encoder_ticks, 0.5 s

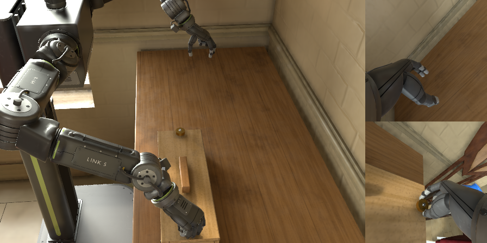R joints 46 103 -69 98 74 -34 37, 406 -602 111, 1 1 -100, 89 -45 0, 6, tips 0 27 104, 26 54 106, 6 38 58, -8 35 52, -18 34 46. L joints 100 45 -100 120 59 -71 75, 510 112 193, 0 0 -100, -99 12 0, 60, tips 12 -3 104, 20 -75 106, 6 -76 105, -8 -34 55, -18 -33 50. Torso joints 742. Base. Camera 349 -1167 893, 6 78 -62, 100 -7 0
2573,3224,1260,3158,2891,1666,2466,6,0,27,104,26,54,106,6,38,58,-8,35,52,-18,34,46,3188,2565,907,3413,2716,1240,2901,60,12,-3,104,20,-75,106,6,-76,105,-8,-34,55,-18,-33,50,742,0,0,2048

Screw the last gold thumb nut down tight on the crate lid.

2573,3225,1260,3159,2889,1665,2468,3,0,26,104,25,53,105,6,38,57,-8,35,51,-18,34,46,3188,2565,907,3413,2716,1240,2901,60,12,-3,104,20,-75,106,6,-76,105,-8,-34,55,-18,-33,50,742,0,0,2048
